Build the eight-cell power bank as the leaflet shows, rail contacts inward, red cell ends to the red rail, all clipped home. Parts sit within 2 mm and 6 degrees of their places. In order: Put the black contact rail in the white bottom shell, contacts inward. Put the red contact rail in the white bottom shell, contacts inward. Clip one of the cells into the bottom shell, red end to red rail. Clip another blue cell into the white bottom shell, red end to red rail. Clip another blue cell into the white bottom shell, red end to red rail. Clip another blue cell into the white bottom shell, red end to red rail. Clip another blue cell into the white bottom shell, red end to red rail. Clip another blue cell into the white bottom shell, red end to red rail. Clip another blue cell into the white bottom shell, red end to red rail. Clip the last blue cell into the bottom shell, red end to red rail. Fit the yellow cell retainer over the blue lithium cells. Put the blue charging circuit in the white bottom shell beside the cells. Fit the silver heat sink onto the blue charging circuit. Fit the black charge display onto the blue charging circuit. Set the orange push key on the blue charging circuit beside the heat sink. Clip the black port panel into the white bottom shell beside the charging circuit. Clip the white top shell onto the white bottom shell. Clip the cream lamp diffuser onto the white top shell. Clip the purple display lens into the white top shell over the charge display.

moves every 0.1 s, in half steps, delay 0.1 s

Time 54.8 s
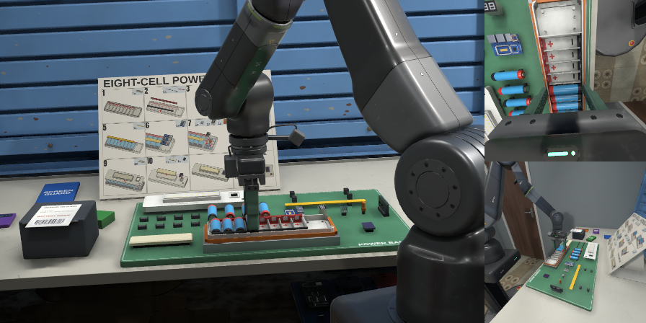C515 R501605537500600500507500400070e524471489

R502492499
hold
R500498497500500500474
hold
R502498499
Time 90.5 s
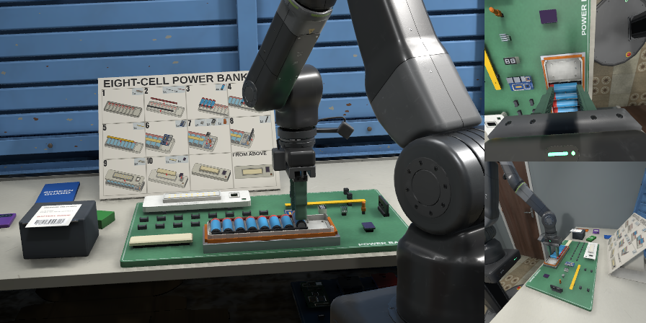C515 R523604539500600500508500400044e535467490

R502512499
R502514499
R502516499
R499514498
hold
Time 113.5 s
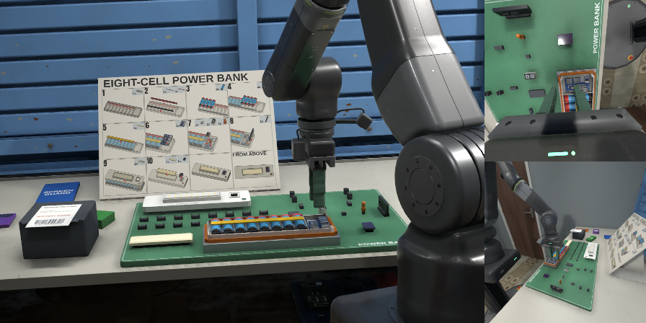C515 R533601549500600500507500400033e541468495

R517518582
R512528549
R506534518
R500522503
hold
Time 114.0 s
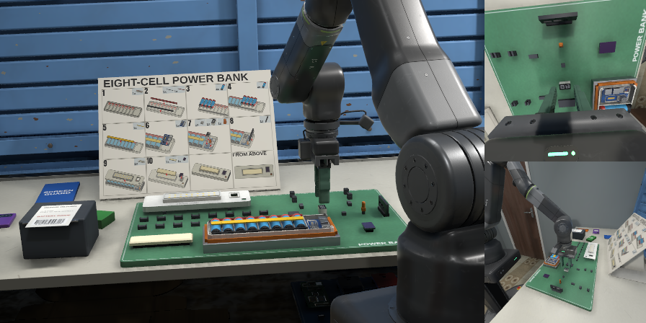C515 R537607567500600500507500400033e541477509

R500498497
hold
hold
R502504499
R502508499
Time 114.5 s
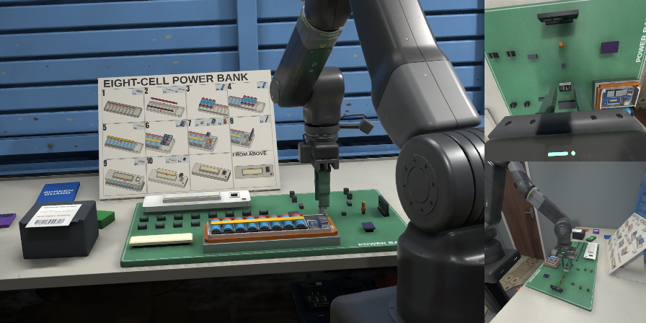C515 R536608567500600500507500400033e541478509

R500510497
R500510497
hold
hold
R500498500500500500478
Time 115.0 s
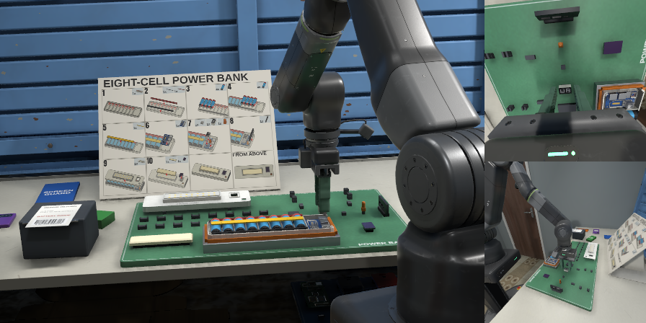C515 R537611567500600500507500400033e541479511

hold
R500500497
hold
hold
hold
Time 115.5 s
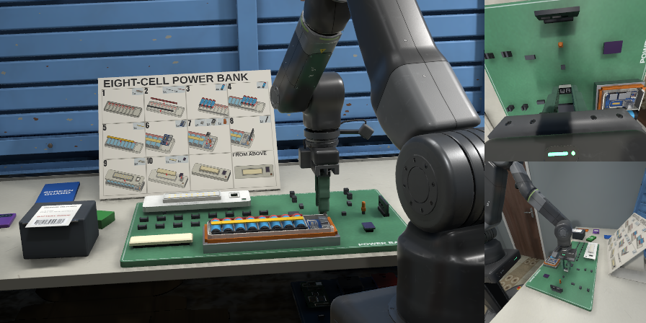C515 R537611567500600500507500400024e540479511

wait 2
R499480496
R496462485
R489458453
R480466425
R477480410
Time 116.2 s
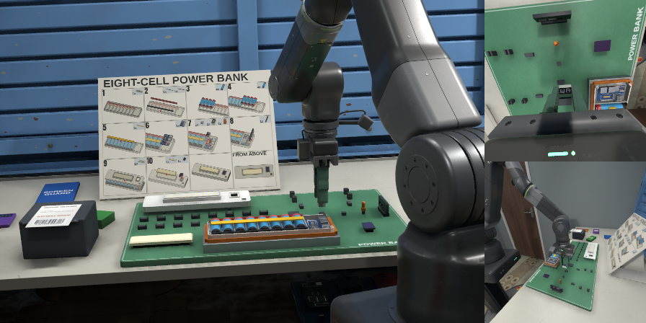C515 R535605563500600500507500400024e541474504

R477494407
R482502426
R488504451
R495502474
hold
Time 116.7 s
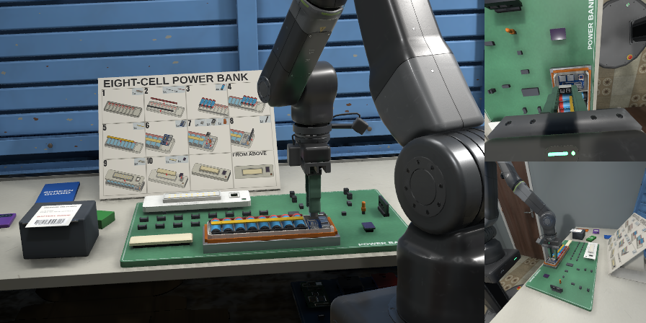C515 R529603542500600500507500400024e539467492

hold
hold
R500502500
R500504500
R500508497
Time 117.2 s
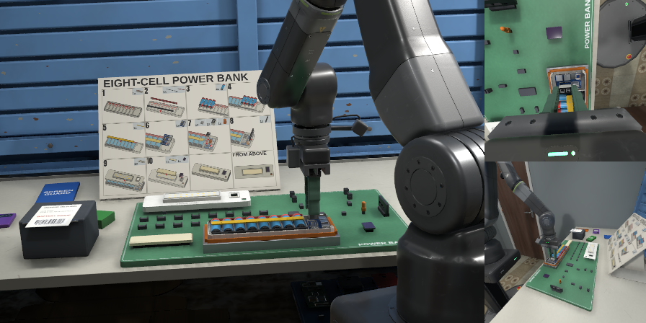C515 R529604541500600500507500400024e538467492

R500512497
R502512499
R502510499
R502510499
R500510497
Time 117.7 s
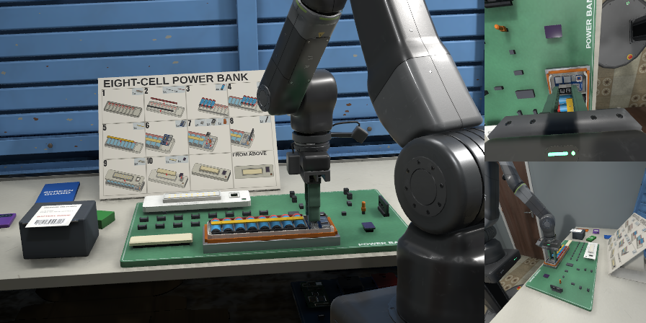C515 R529606541500600500507500400024e537469494

R500514497
R500518497
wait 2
R502508499
R502500499
R502498499
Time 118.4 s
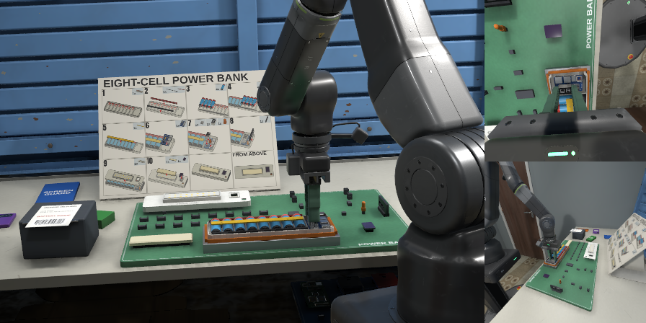C515 R529607541500600500507500400024e537469494

R502500499500500500510
R500500497500500500506
hold
hold
R500498500
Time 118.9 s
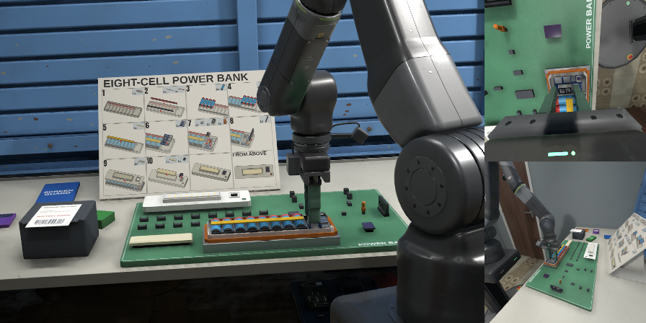C515 R529607541500600500507500400030e537469494

hold
hold
hold
R503486500
R509474506500500500486
R528474524
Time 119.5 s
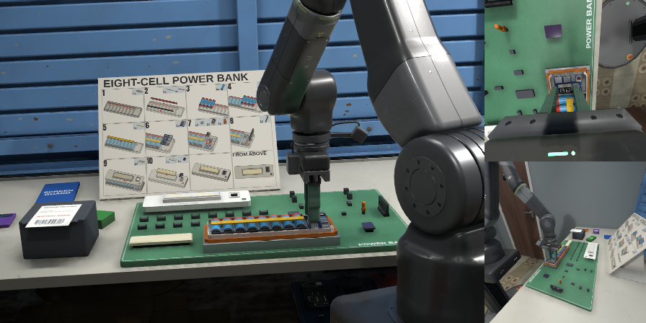C515 R529605542500600500507500400030e539467493

R545484543
R559492558
R566498563
R567500565
R566500563502502499500
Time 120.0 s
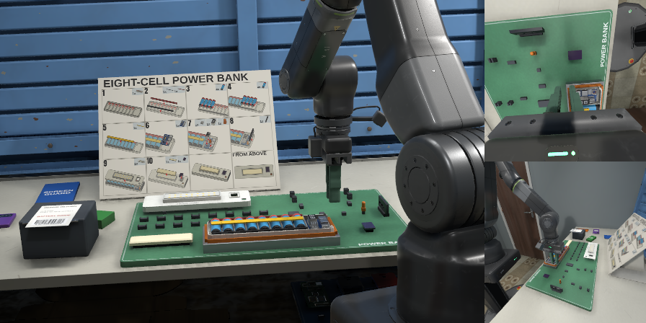C515 R542602554500600500507500400016e545469499

R562504558
R554510552
R534520532
R514526512
R503518500
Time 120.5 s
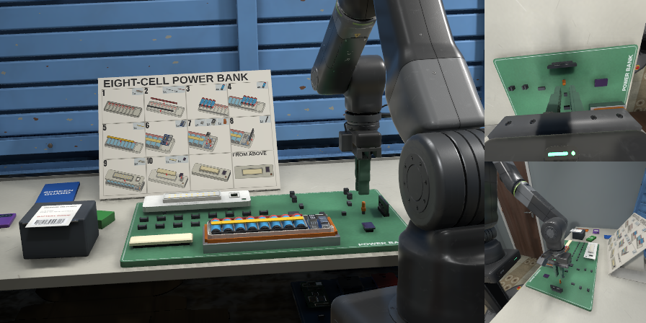C515 R557605569500600500506500400016e552475509

hold
hold
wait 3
R499498498
hold
R499500498
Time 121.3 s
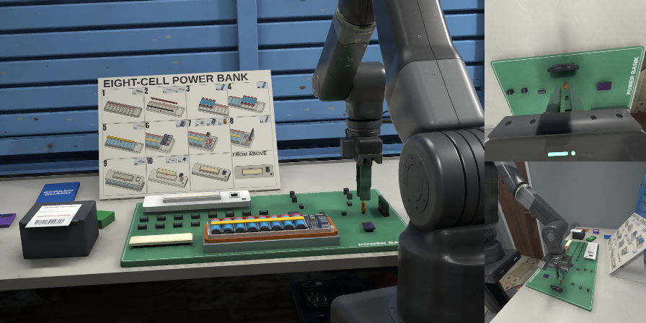C515 R557607569500600500506500400016e552476511

R499500498
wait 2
R500502497
R500508497500498500500
R500512497
R500512497
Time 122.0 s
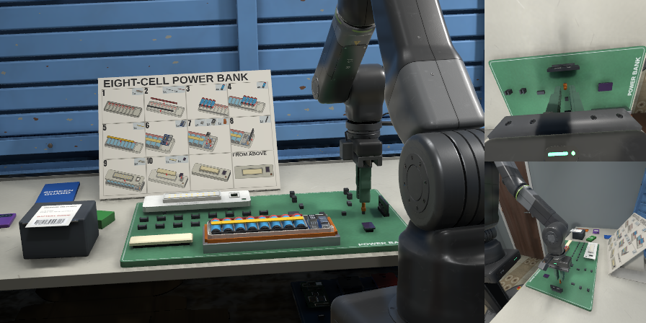C515 R557608569500600500507500400016e552477511

R500510497
R500508497
hold
hold
R500498500500500500484
hold
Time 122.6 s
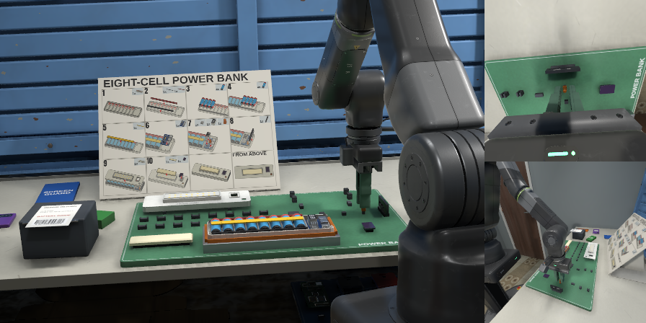C515 R557611569500600500507500400016e552478513

hold
R500500497
hold
hold
hold
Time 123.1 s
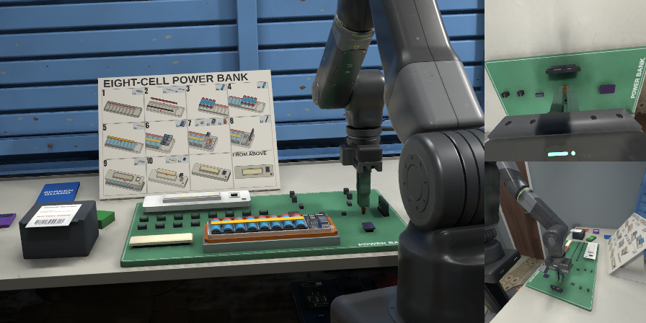C515 R557611569500600500507500400006e552478513

hold
R499486496
R494472489
R480464470
R467466450
R456476433
R452488423
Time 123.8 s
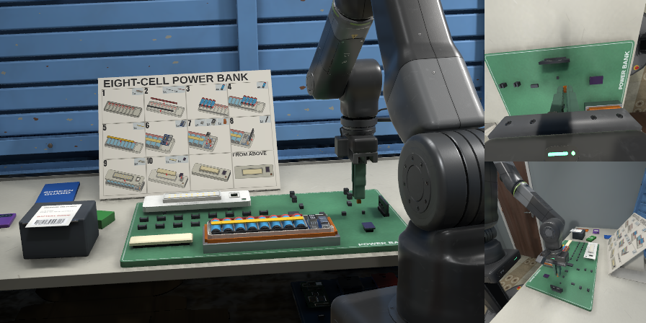C515 R553604563500600500507500400006e550473505

R450494420
R451498422
R454500427
R458502434
R469504449
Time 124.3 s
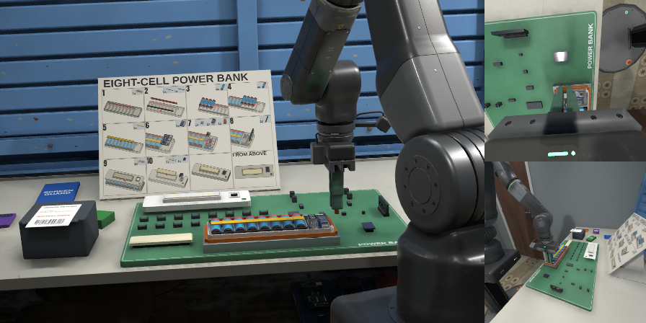C515 R539603542500600500507500400006e544466492

R479504466
R490502483
hold
hold
hold
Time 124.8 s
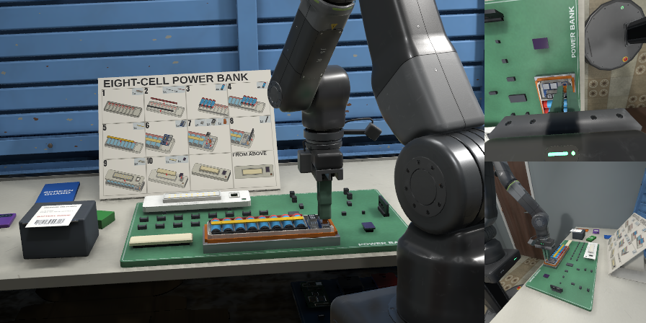C515 R534604534500600500507500400006e541465488

hold
R502500499
R502504499
R500508500
R500510500
R502508499
R502506499
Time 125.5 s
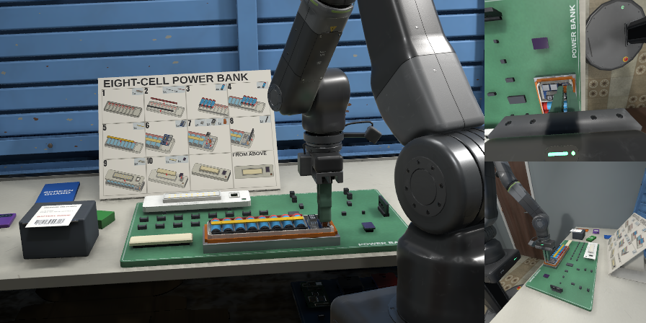C515 R534606534500600500507500400006e540466490

R502504499
hold
hold
R500500497500502500510
R500500497500502500507
hold
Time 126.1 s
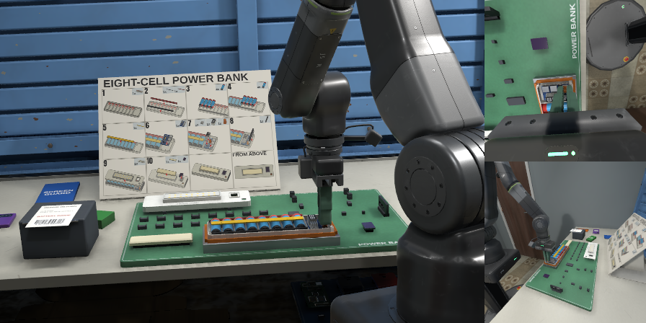C515 R534606534500600500506500400006e539466491

hold
hold
hold
hold
hold
R501482502
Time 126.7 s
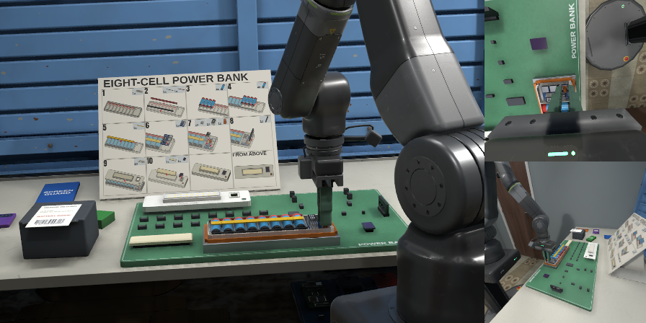C515 R534607534500600500506500400013e539466491

R506468505500506500503
R524470522500532500500
R544480545500558500500
R555488559500574500500
R561496564500582500500
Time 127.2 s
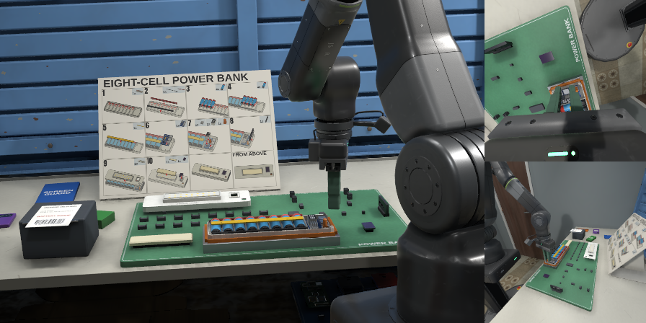C515 R541600541500600500475500403016e544465490

R562500566500584500500
R562500566502584499500
R561500564502584499500
R560500562500582500500
R558504559500578500500
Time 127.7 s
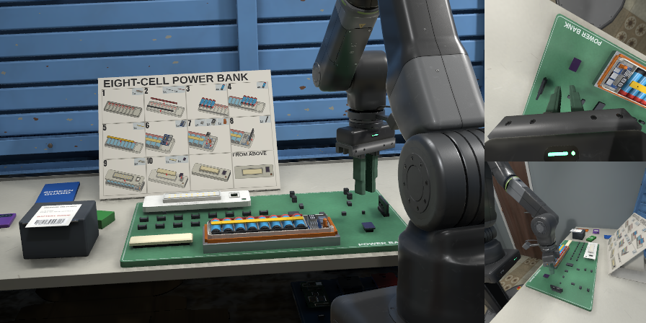C515 R558601560499600500413499451016e553469501

R551512554502568499500
R533524533502544499500
R514532512500518500500
R503520500
R499504498502500499500
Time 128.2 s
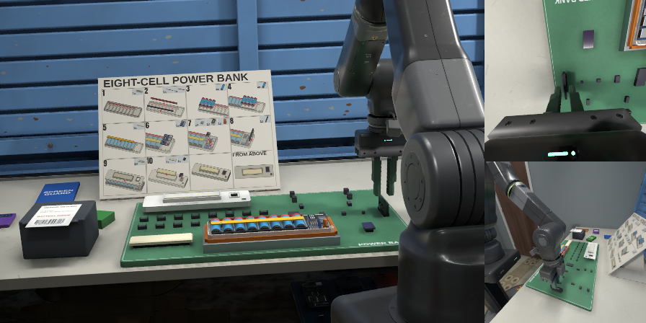C515 R568607570499600500400499493016e558476512

hold
hold
R500504497500500500500
R500510497
R500516497
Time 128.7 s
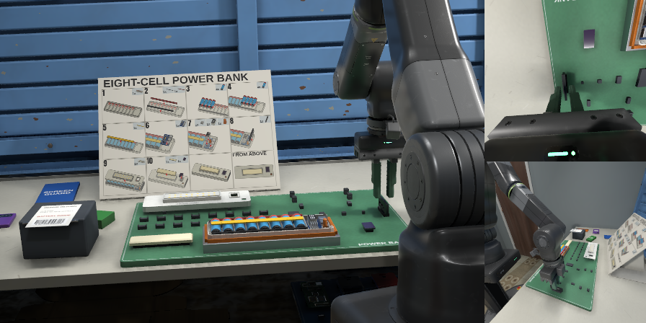C515 R568607569500600500400500493016e558476512

R500516497
R499510498
hold
hold
R500498497500500500484
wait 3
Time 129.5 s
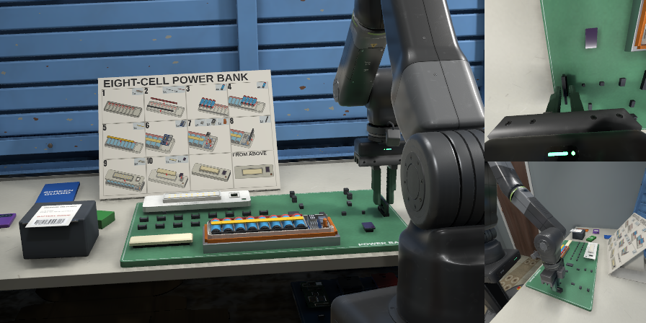C515 R568610569500600500400500493016e558478514

hold
hold
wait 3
R498484497
R494470492
R478460474503500500500
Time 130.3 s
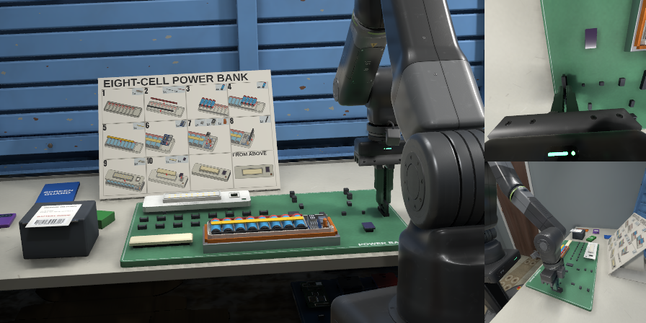C515 R567609569500600500400500493004e558477513

R459460456504500499500
R444472442506500501500
R435486434506500501500
R432494431506500501500
R434498432507500502500
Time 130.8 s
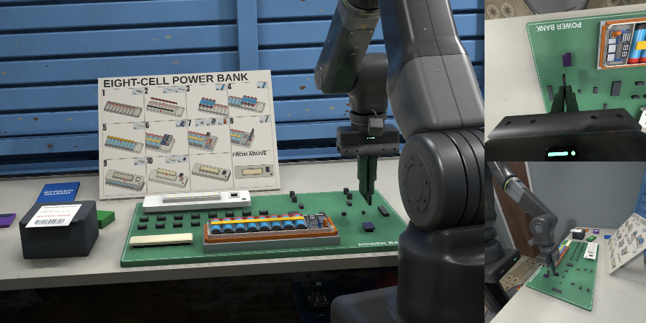C515 R555601557500600504400500493004e552468499

R439500436507500502500
R444500440506500501500
R456502455
R473504471501500502500
R486504485501500502500
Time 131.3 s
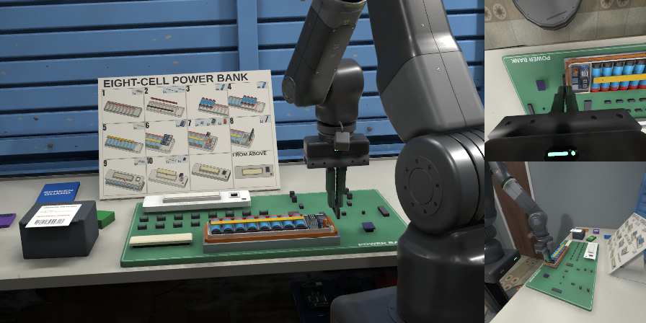C515 R539601541500600510400500493004e544464488

hold
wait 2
R502498499
hold
R500504500
R499508498
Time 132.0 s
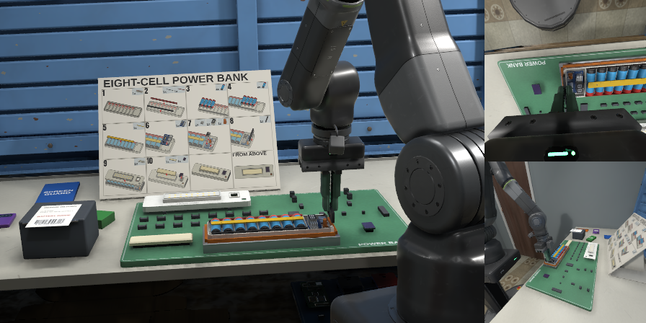C515 R537602540499599510400500493004e543464487

R499508498
R500504497500502500500
R500506497497502500500
R500508497493500500500
R500510500487500500500
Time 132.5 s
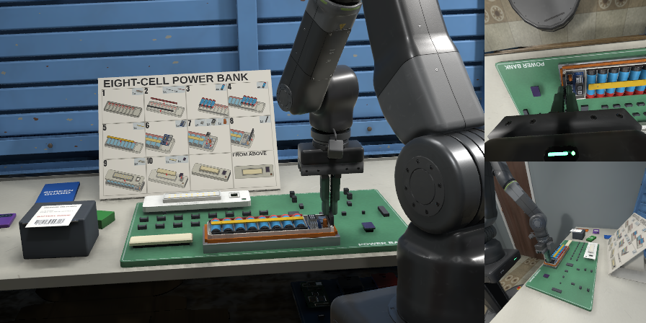C515 R537604539499600509400500494004e542465489

R498508501484500499500
R497504500
R499502498497500500500
hold
R502502499
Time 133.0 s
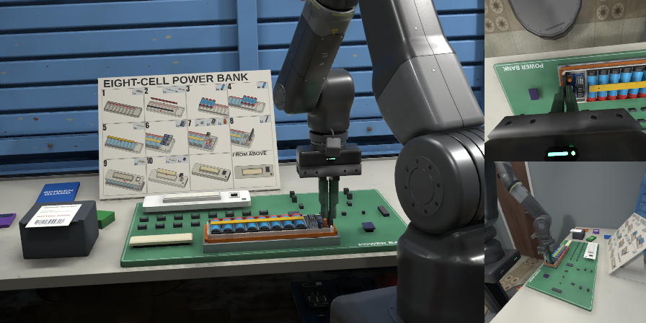C515 R536606540500600500400500493004e541467494

hold
R502504499
R502508499
R500510497
R500514497
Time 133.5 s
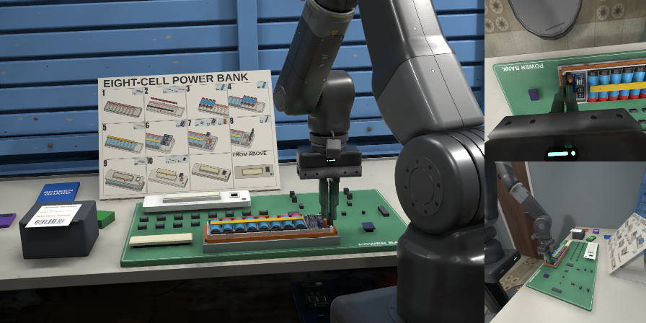C515 R537607540500600500400500494004e541468494

R502518499
hold
hold
R502508499
R500500497
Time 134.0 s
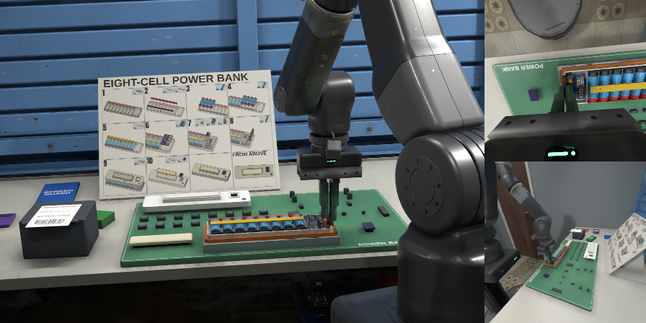C515 R537607540499600500400500494004e541468495

R500498497
R502498499500500500510
R502498499500500500509
hold
hold
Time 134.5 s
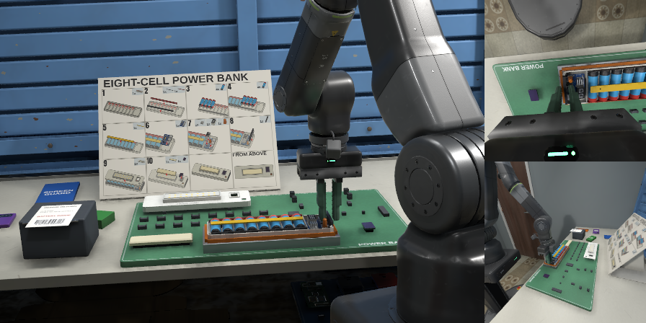C515 R537607540500600500400500494014e541468494

hold
R499500498
hold
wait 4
R502484499
R497468502500496500540
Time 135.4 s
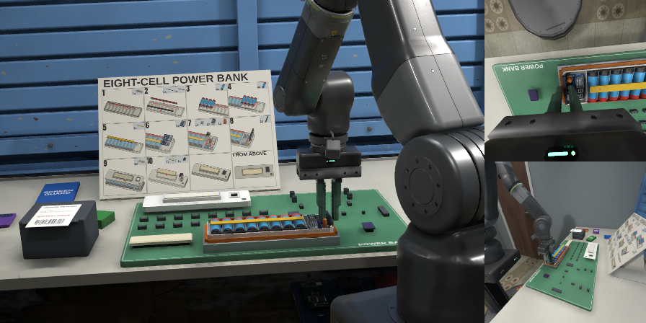C515 R537606540500600500400500494013e541467493

R475466517500482500540
R451472535500466500540
R435484550500456500540
R425494557500448500540
R421500558500446500525
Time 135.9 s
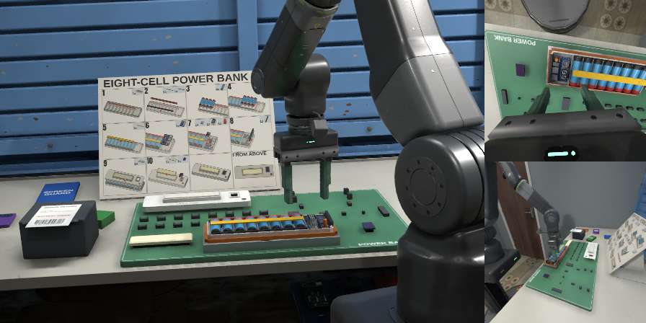C515 R525600549500600500406500466072e539467492

R421500558500446500500
R422500556501444502500
R422500556501444502500
R422498556501446502500
R422498559501446502500
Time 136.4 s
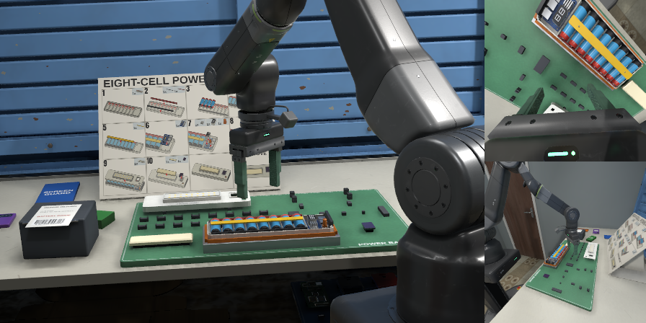C515 R503600565500600500437500422086e527477501

R422500559500446500500
R421500558500446500500
R421498558501446502500
R425502557501448502500
R436516548501454502500
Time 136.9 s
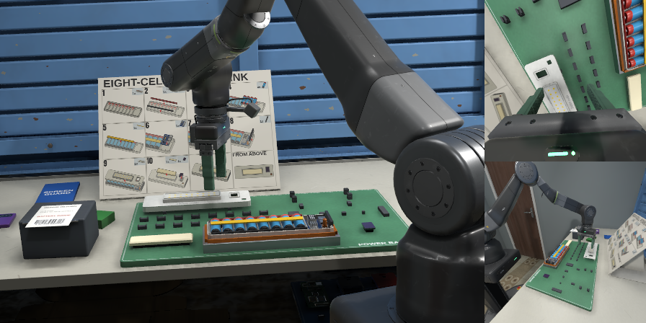C515 R480600582500600500484500401086e515491510

R451532537501464502500
R471536522501480502500
R492534506501492502500
R502520499
hold
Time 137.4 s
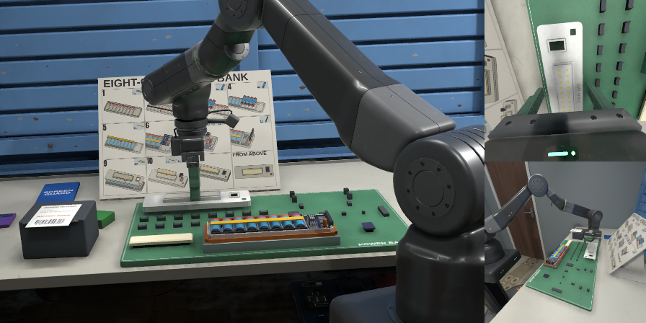C515 R471609589500600500508500400086e508505517

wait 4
R504496499
hold
hold
hold
R503504500
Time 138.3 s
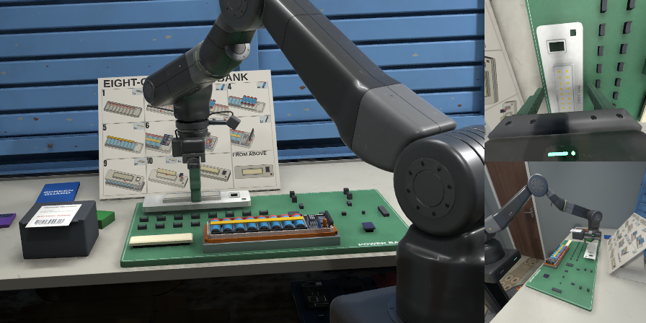C515 R471609590500600500507500400086e508505517

R503510500
R503516500
R503518498
R503512498
hold
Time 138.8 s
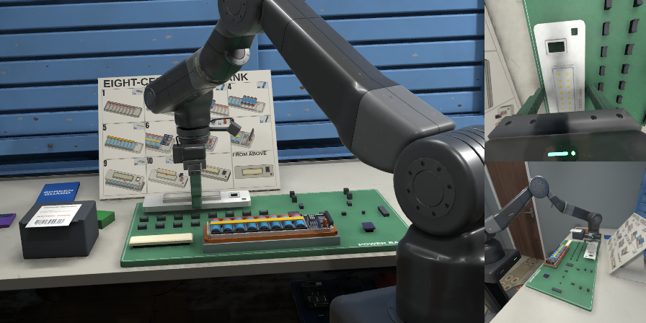C515 R472612590500600500507500400086e508507518

hold
R502498499500500500476
hold
hold
hold
hold
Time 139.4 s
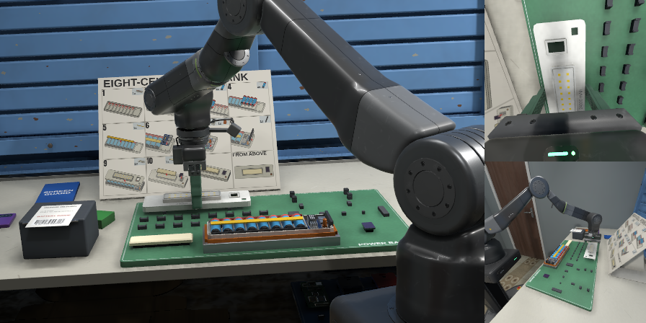C515 R472613590500600500507500400075e507507518

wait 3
R503482498
R507464492
R519452475
R533448457503500500500
R546460438
R556478425503500500500
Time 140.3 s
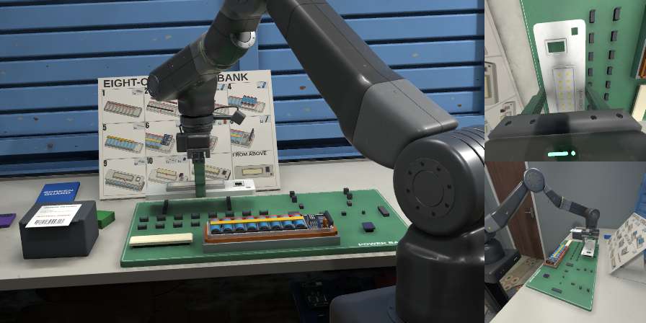C515 R475604585500600501507501400075e511497513

R560490420504500499500
R560494420
R560498420503500500500
R561500421503500500500
R560498420503500500500
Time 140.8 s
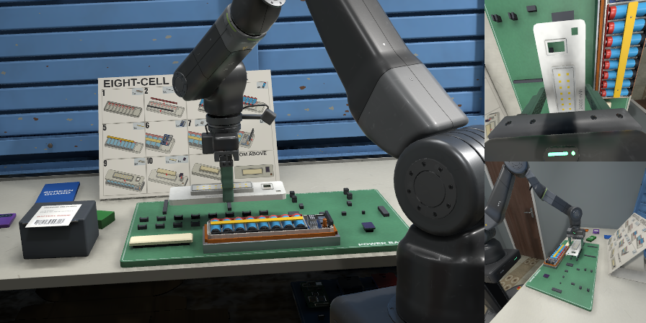C515 R491601563499600505507505400075e520479499

R558496421503500500500
R556498425503500500500
R551500431503500500500
R539502448502500499500
R526504465
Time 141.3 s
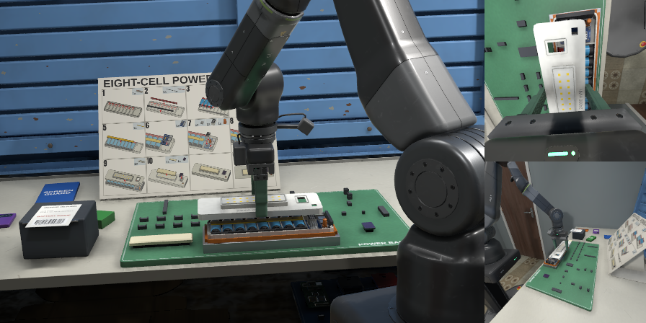C515 R507601541499600508507508401075e529467486

R514504482
hold
R502498499
hold
hold
R502506499
